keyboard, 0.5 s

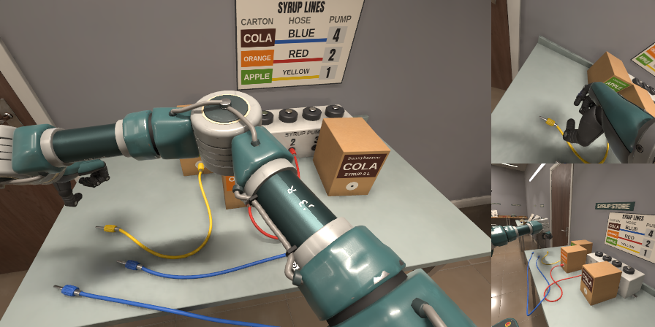R -362 392 355, -9 100 1, 12 0 99, 17, tips 17 24 107, 17 70 108, 7 44 75, -10 40 66, -22 39 60. Base. Head -24 40. Camera 1411, 0 65 76, 100 0 0

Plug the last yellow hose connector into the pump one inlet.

> d2 f91 s4
